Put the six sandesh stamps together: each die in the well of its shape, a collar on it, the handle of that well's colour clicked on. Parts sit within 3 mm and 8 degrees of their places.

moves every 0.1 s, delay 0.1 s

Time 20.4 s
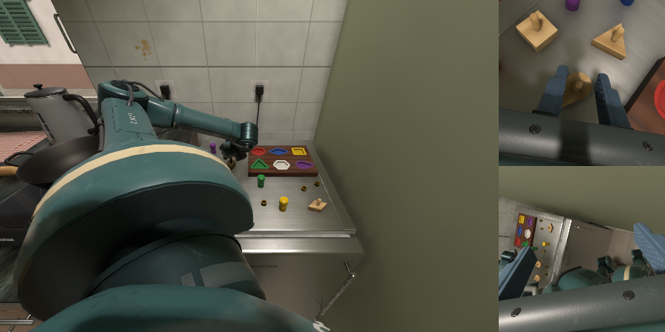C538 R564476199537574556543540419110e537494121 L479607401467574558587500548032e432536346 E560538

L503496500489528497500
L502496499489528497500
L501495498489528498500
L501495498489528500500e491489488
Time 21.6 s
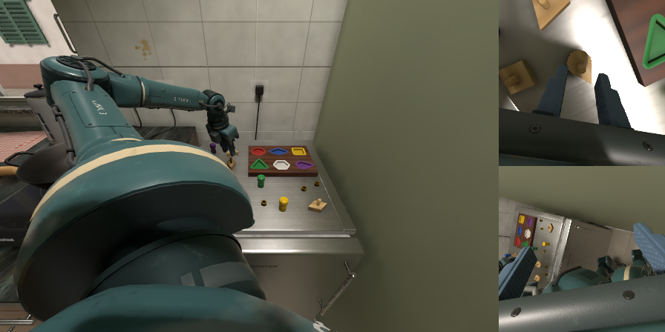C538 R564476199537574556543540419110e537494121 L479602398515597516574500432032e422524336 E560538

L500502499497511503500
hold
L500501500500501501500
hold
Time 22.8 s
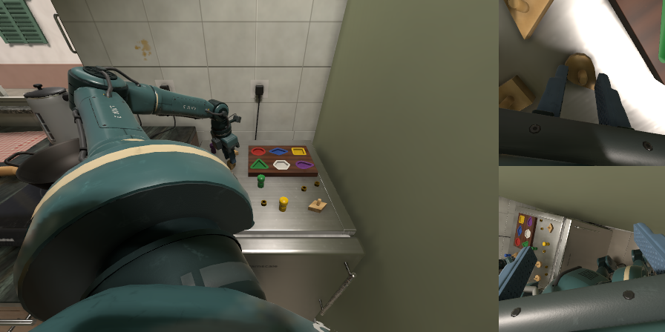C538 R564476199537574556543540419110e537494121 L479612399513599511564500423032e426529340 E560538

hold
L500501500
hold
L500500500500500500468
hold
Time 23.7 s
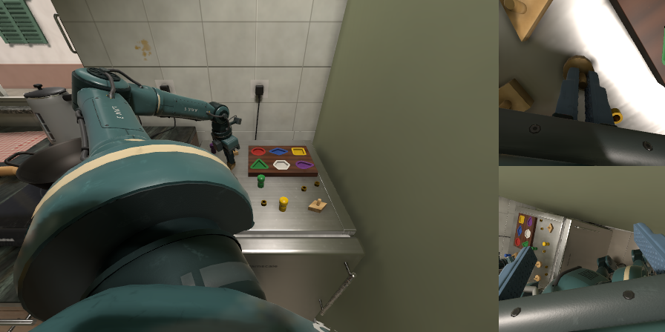C538 R564476199537574556543540419110e537494121 L480613399513598511564500423009e427529341 E560538

hold
L503493500500497500500
L508481499500494500500
L520473498500486500500
L535472497500476500500e509512509
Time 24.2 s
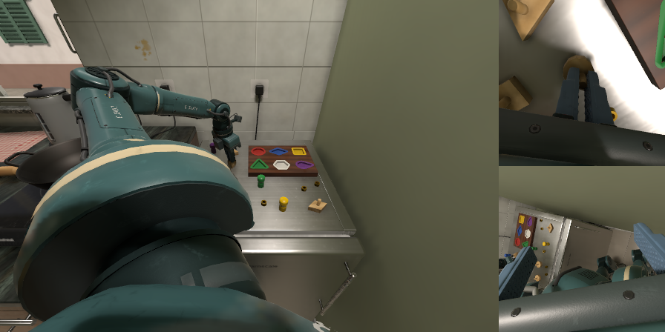C538 R564476199537574556543540419110e537494121 L481610399513598512567500426009e427529341 E560538

L548477496499470500500
L553482496499468500500
L555489496500467500500
L556493496500467500500
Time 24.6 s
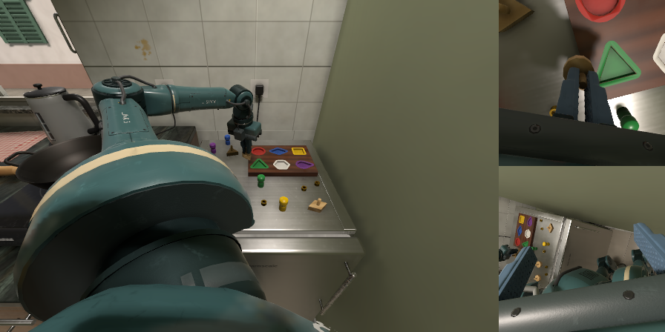C538 R564476199537574556543540419110e537494121 L499600398507599515590500457009e434537347 E560538

L556497495500467500500
L556500494500468500500e556532515
L556502494500468500500
L556503494500468500500
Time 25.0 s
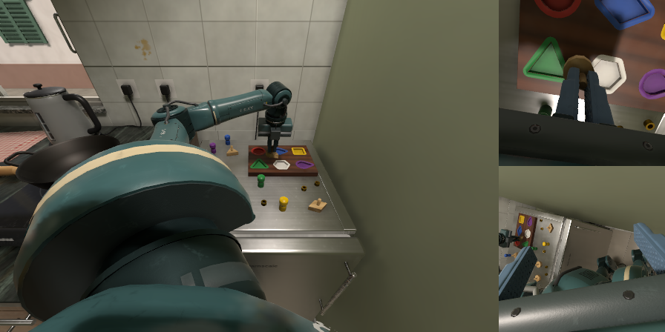C538 R564476199537574556543540419110e537494121 L522598396499599517600500503009e455553355 E560538

L553508494500469500500
L551511495500470500500
L540513496501475500500
L526514496501483500500
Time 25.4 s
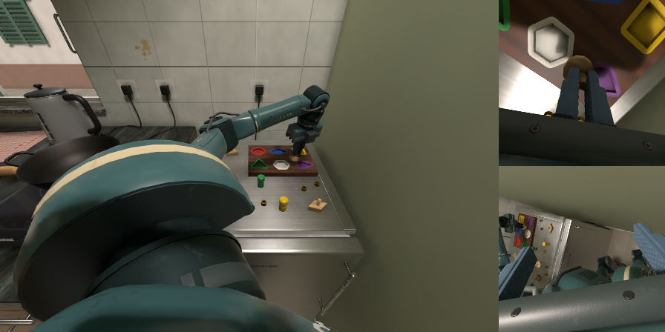C538 R564476199537574556543540419110e537494121 L545601393491599514589501546009e482560356 E560538

L512511498500490499500
L504505500500496499500
hold
hold
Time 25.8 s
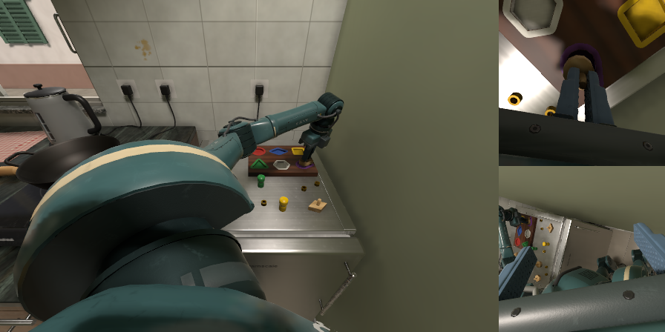C538 R564476199537574556543540419110e537494121 L552605393489599513579500561009e491561354 E560538

hold
L499501502
L498502503
L498504503
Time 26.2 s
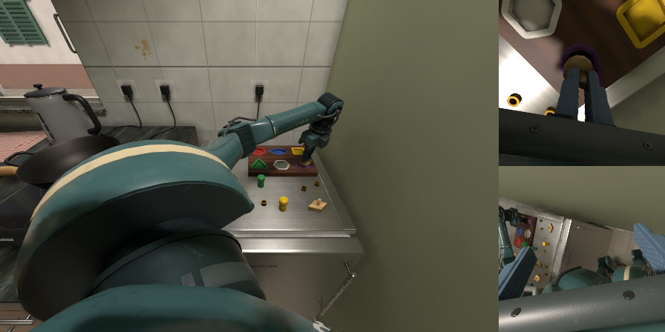C538 R564476199537574556543540419110e537494121 L552605393489599513579500561009e490561354 E560538

L499507501
L500510500
L501510500
L500507500
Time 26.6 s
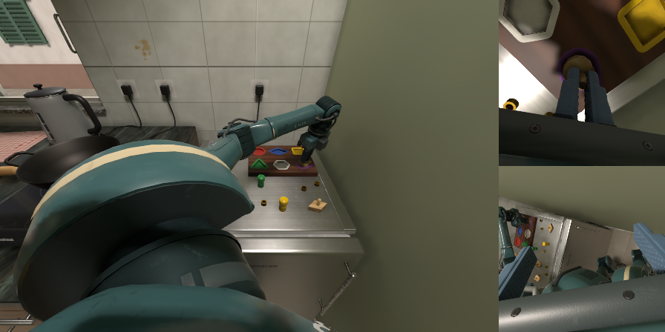C538 R564476199537574556543540419110e537494121 L552608394490599514579500561009e490562354 E560538

hold
hold
hold
L499502500500499500524
hold
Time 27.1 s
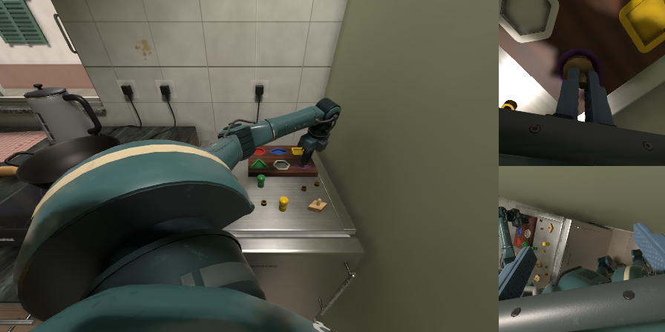C538 R564476199537574556543540419110e537494121 L552609394489598514579500561009e490563354 E560538

L500500500
hold
hold
L500500500
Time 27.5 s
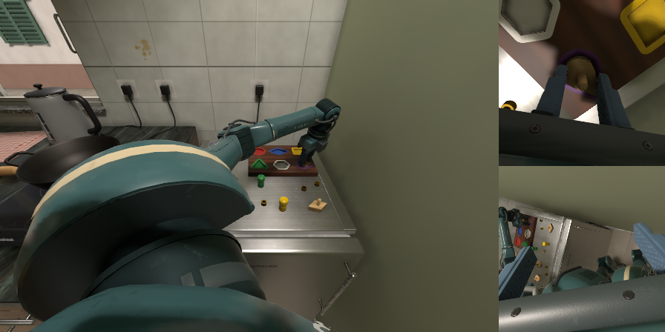C538 R564476199537574556543540419110e537494121 L551609393489598514579500562033e490563354 E560538

hold
L500499500
L498492500500501500500
L495481501500503500500
L484472502501507501500
L468469503502512501500
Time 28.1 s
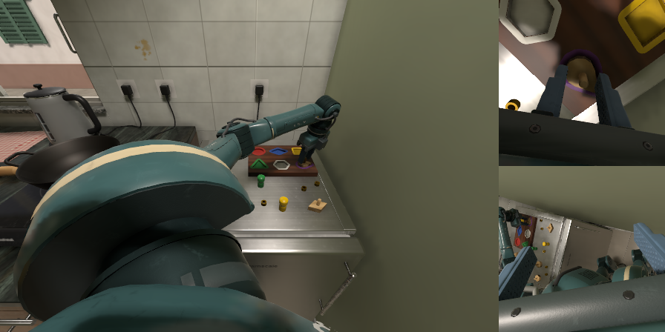C538 R564476199537574556543540419110e537494121 L551606394489598514580500560033e489562354 E560538

L455472504502515501500
L447480505502516501500
L445489505502517502500
L444494506502517502500
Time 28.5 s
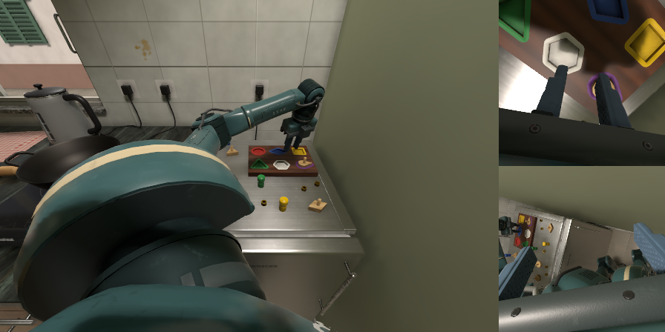C538 R564476199537574556543540419110e537494121 L534594395491598519590500543033e471556357 E560538

L444497506502517501500
L444499505503517500500
L444501505503517500500
L444503505503516501500
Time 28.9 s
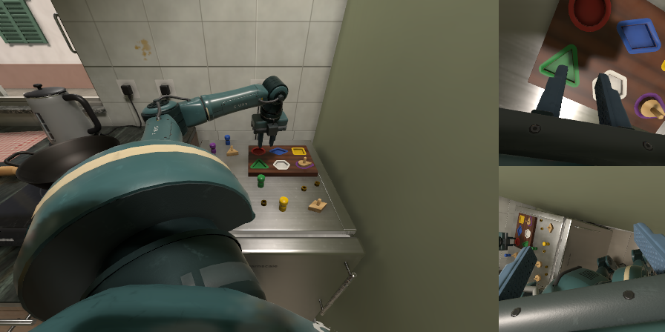C538 R564476199537574556543540419110e537494121 L510593398496597525598500519033e445546352 E560538

L444505506503516501500
L444507506503516500500
L444508506502517500500e469470468
L445509506503517500500e474479470
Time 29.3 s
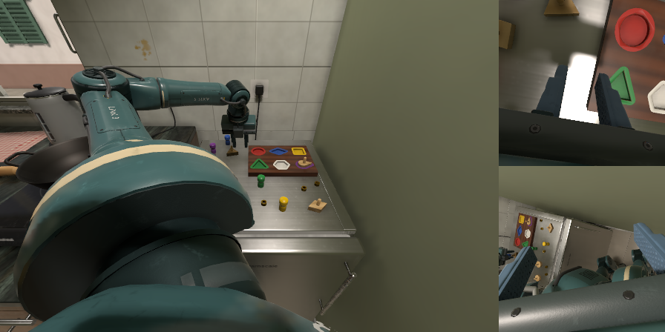C538 R564476199537574556543540419110e537494121 L490595399500596529600500498033e426528340 E560538

L447510506503516499500e478487473
L449511506503516499500
L458511505502514500500
L470510504501510501500
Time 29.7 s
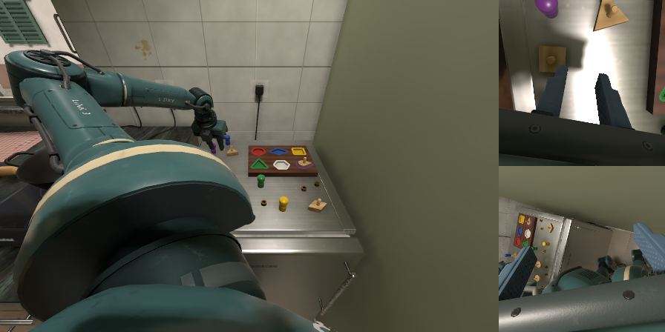C538 R564476199537574556543540419110e537494121 L464599402510594531596499471033e416521328 E560538

L483507503501506500500
hold
hold
hold
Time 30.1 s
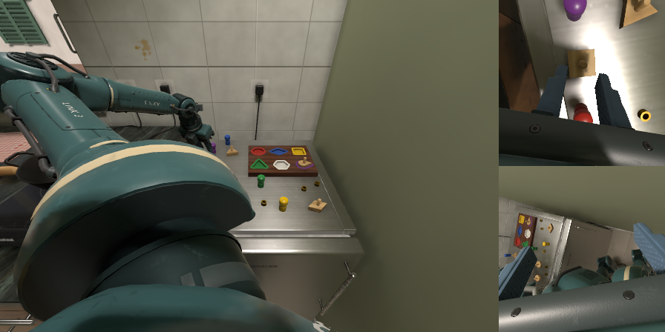C538 R564476199537574556543540419110e537494121 L456602403514594532592500462033e414522325 E560538

hold
L501508502
L503515505
L504521507
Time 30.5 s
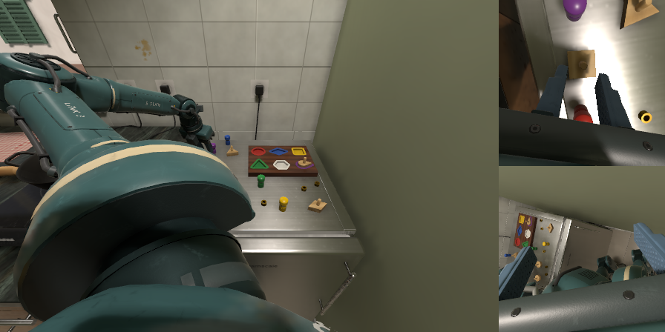C538 R564476199537574556543540419110e537494121 L456604404513594532592500462033e414522326 E560538

L503521507
L502517505
L502510503
L501505502
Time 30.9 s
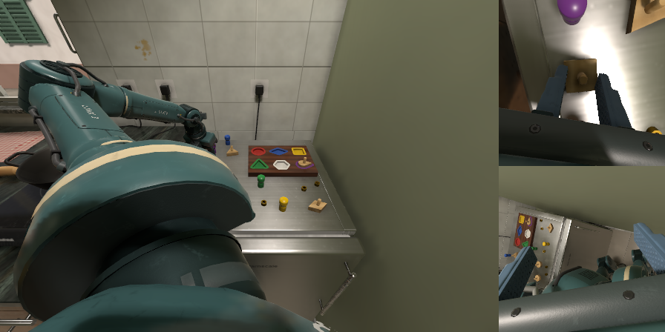C538 R564476199537574556543540419110e537494121 L457612406513594531592500462033e417525331 E560538

hold
hold
hold
L500500500500500500468
hold
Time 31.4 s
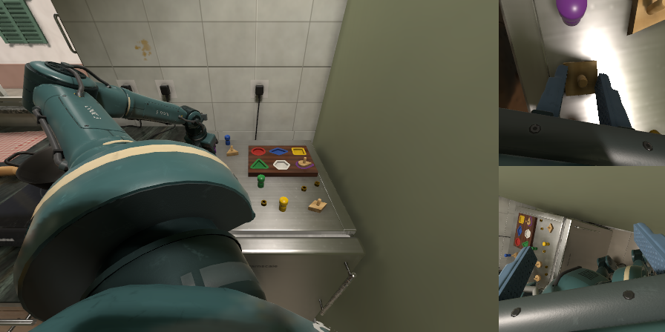C538 R564476199537574556543540419110e537494121 L457613407513594532592500462033e418526332 E560538

hold
hold
hold
hold
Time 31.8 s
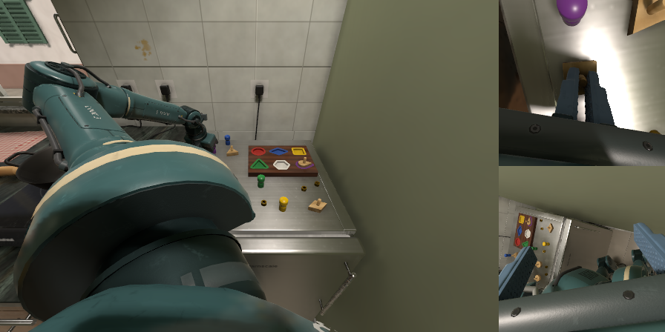C538 R564476199537574556543540419110e537494121 L457613407513594532592500462009e418526331 E560538

L504495500
L510488501
L523483502500499500500
L538483503
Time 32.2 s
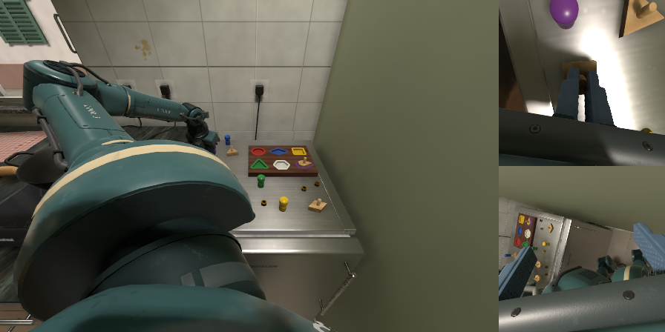C538 R564476199537574556543540419110e537494121 L460610407513594532593500462009e418525332 E560538

L548486505500498500500e514513518
L552489506
L553492506500498500500
L552495505
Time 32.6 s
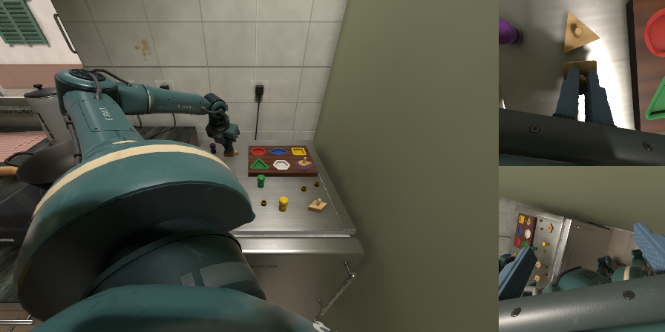C538 R564476199537574556543540419110e537494121 L480604409512594532593500464009e423529338 E560538

L553496505500498500500
L553497505
L553498505500498500500
L553498505
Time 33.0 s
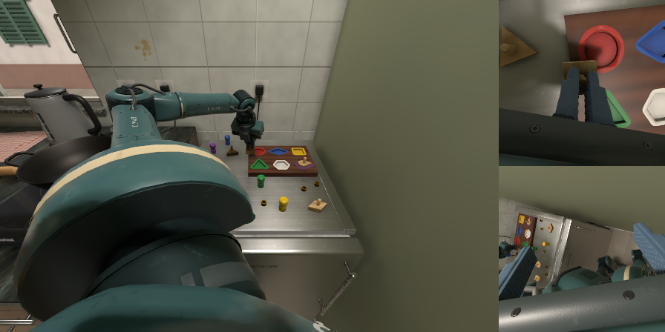C538 R564476199537574556543540419110e537494121 L503603411511594532594500466009e435539348 E560538

L553499505500498499500
L553500505
L552501505501498500500
L553501505
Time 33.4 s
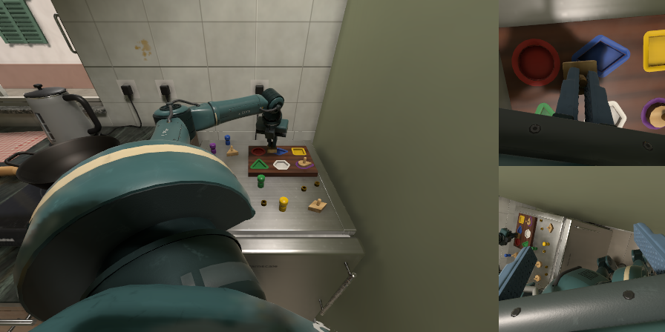C538 R564476199537574556543540419110e537494121 L525602413511594532595500469009e453551355 E560538

L551502505500499500500e552510505
L548503505500499500500
L539502504
L528504502501499500500
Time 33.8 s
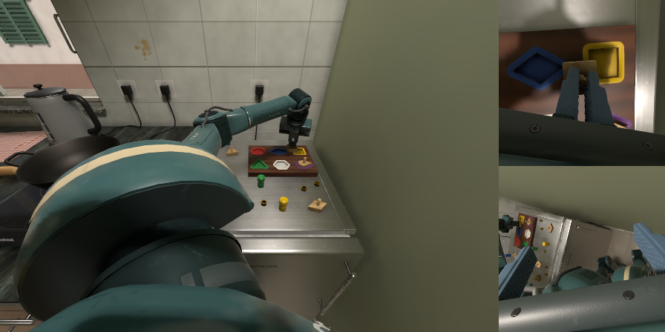C538 R564476199537574556543540419110e537494121 L543603415510594532596500471009e475556357 E560538

L516503502
hold
hold
hold
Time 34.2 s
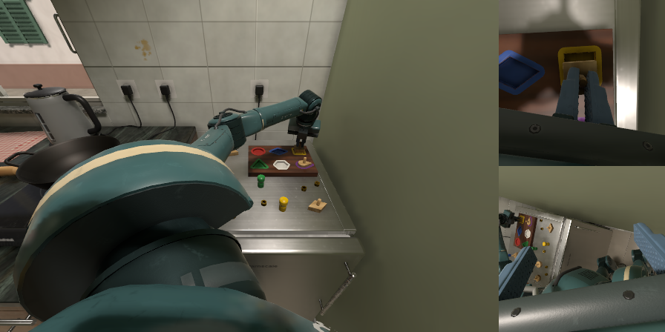C538 R564476199537574556543540419110e537494121 L552604416509594533596500472009e484557356 E560538

L501501504
L502502507
L502505506
L500509502
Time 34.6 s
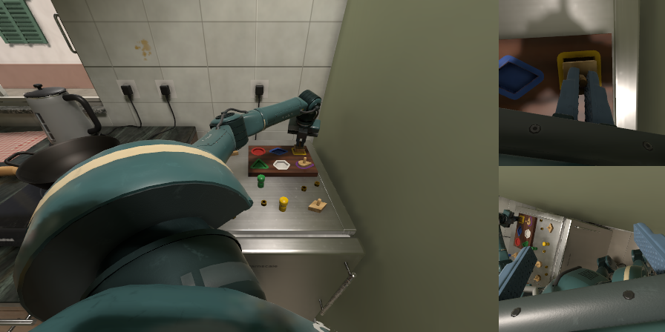C538 R564476199537574556543540419110e537494121 L552605418510594533596500472009e485557356 E560538

L500511500
L500510500
L500507500
hold
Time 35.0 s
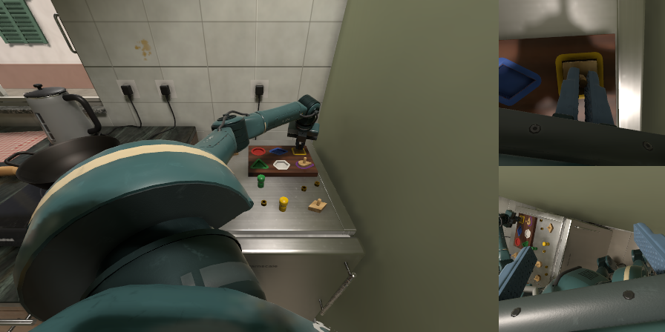C538 R564476199537574556543540419110e537494121 L552609418510594533596500472009e486558356 E560538

hold
hold
L500500500
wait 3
L500501500500500500524
hold
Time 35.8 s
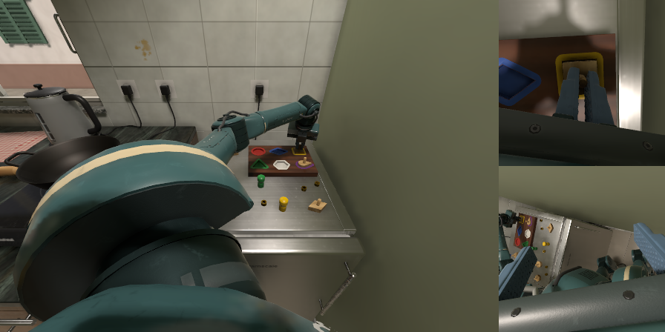C538 R564476199537574556543540419110e537494121 L552609418510594533596500472009e486558356 E560538

hold
hold
hold
hold
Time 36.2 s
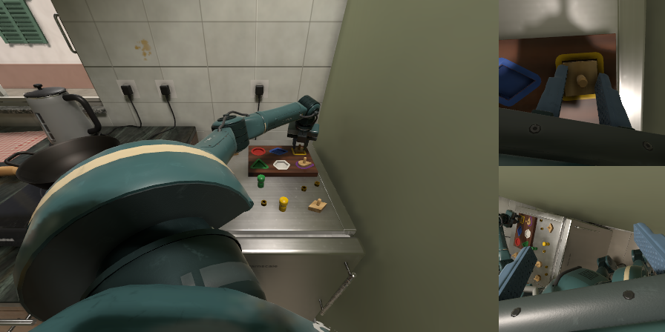C538 R564476199537574556543540419110e537494121 L552609418510594533596500472033e486558356 E560538

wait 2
L500495498
L499485493500501500500
L499476483500503500500
L498474467500507500500
L498478453500510500500
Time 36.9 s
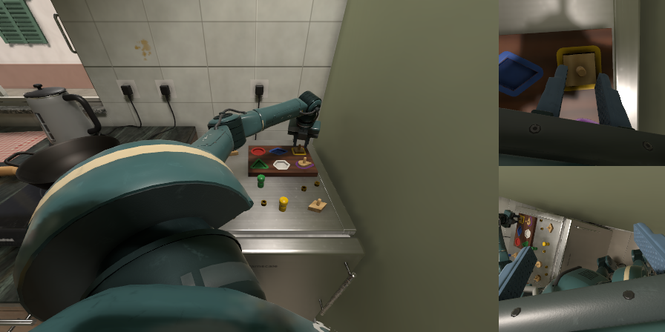C538 R564476199537574556543540419110e537494121 L552603414510594533595500470033e483557356 E560538

L497485445499511500500
L497491443499511500500
L497495442499511500500
L497498442499511500500
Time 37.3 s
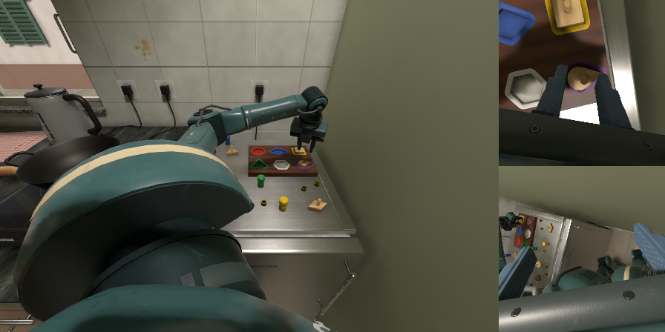C538 R564476199537574556543540419110e537494121 L551596393515594531590500456033e470555357 E560538

L498500442499511500500
L498502441499511501500
L498504441500512501500
L498506442500511500500
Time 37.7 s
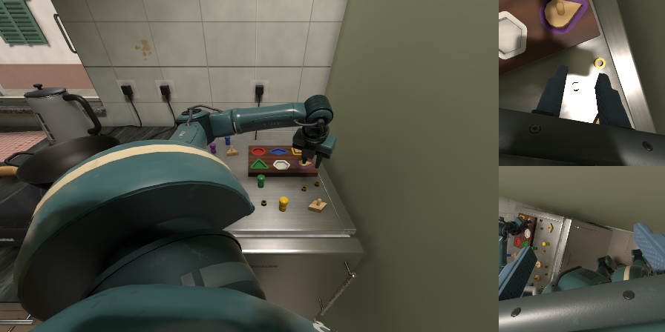C538 R564476199537574556543540419110e537494121 L550595369520594528582500442033e464554357 E560538

L498507446499510500500
L499508453499509500500
L500509465499507500500
L501508478499505500500
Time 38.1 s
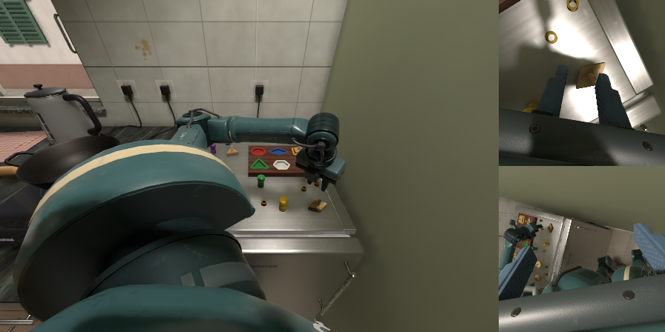C538 R564476199537574556543540419110e537494121 L549598347524594525572500431033e465556356 E560538

hold
L500501498
L500500500
hold
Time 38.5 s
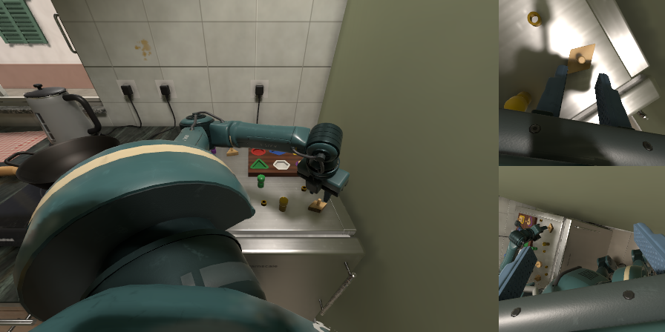C538 R564476199537574556543540419110e537494121 L549600341525594523569500428033e466558356 E560538

L501503501
L503511504
L505520507
L507525508e503505499
L507525507
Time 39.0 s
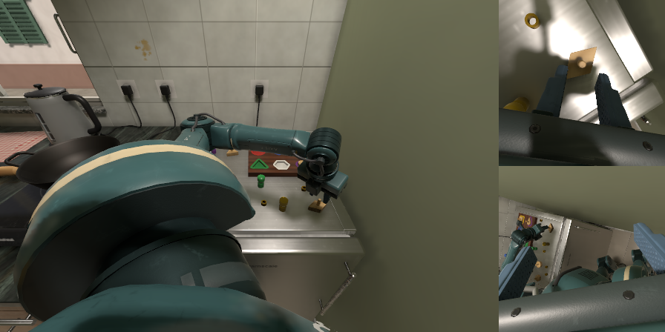C538 R564476199537574556543540419110e537494121 L550604342525594523569499428033e466559356 E560538

L505518505
L502512503
L501505501
hold
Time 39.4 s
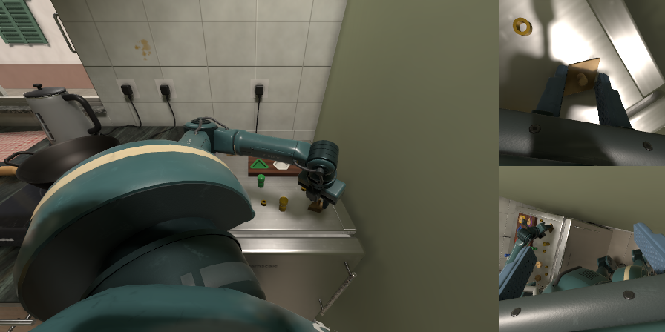C538 R564476199537574556543540419110e537494121 L552612344525594523569499428033e467561356 E560538

hold
L500500501501500500468
hold
hold
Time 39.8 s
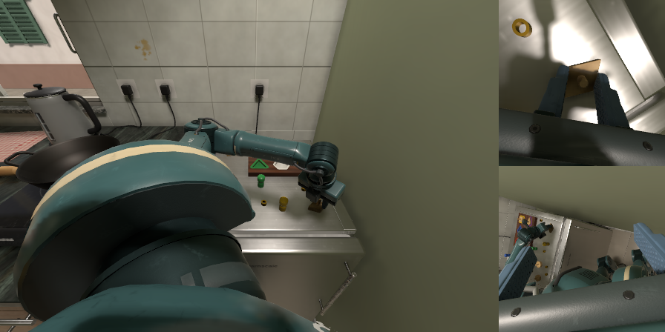C538 R564476199537574556543540419110e537494121 L552613345525594524569500428030e467561356 E560538

hold
hold
hold
L500499500
L498492505
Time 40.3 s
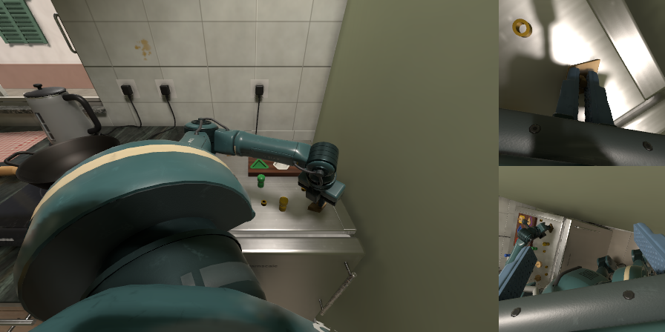C538 R564476199537574556543540419110e537494121 L552613345525594524569500428008e467561356 E560538

L496483513500501500500
L491478527499502500500
L487478541499503500500
L483482550500504500500
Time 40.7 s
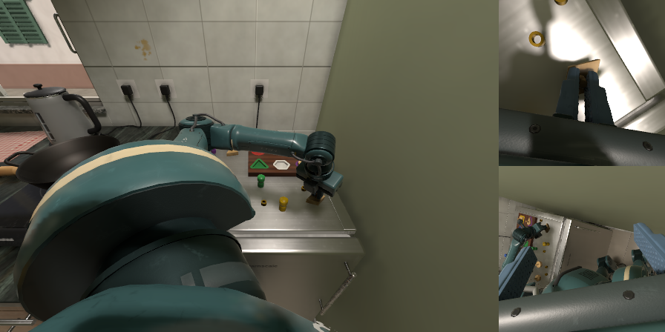C538 R564476199537574556543540419110e537494121 L551608348525594523568500427008e463558356 E560538

L483487552500504500500
L483490553501504500500
L482492553501504500500
L482495554500504500500
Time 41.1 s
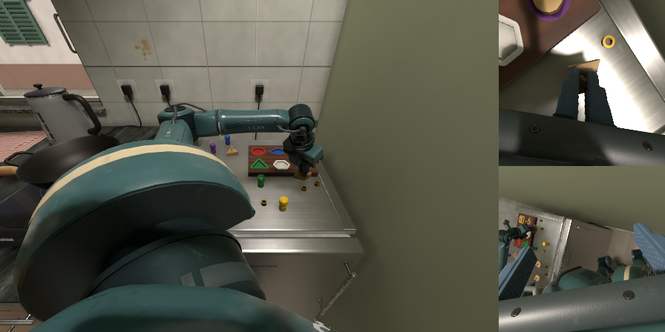C538 R564476199537574556543540419110e537494121 L543601372526594521564500423009e454551355 E560538

L482497554500504500500
L482499553501504500500
L482500553501505500500
L483503551500505500500
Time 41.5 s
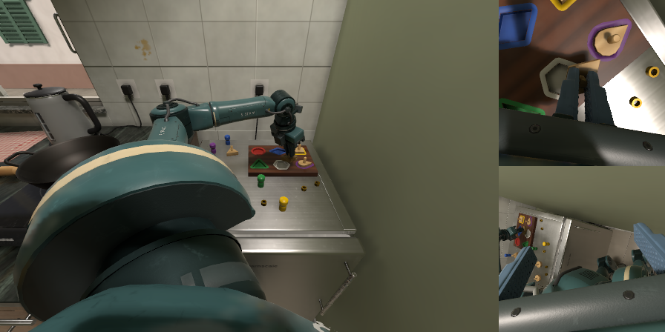C538 R564476199537574556543540419110e537494121 L536599395527594519559499419009e451550355 E560538

L485507547500504500500
L489510535
L493511523501502500500
L497508511
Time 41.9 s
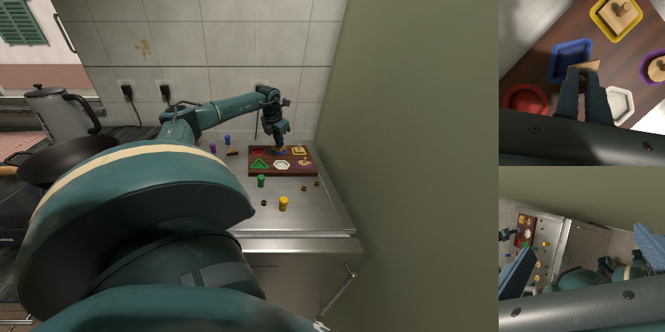C538 R564476199537574556543540419110e537494121 L530602414529594517554499416009e456552356 E560538

hold
hold
hold
L504501502501500500500
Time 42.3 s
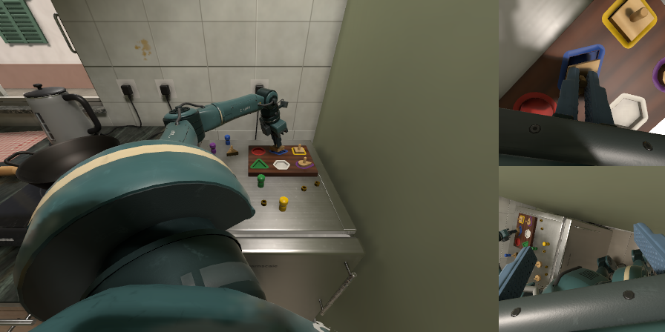C538 R564476199537574556543540419110e537494121 L529604417529594518553499415009e458553356 E560538

L507502503501501500500e508500502
L506505502e507499502
L502508501
L501511500
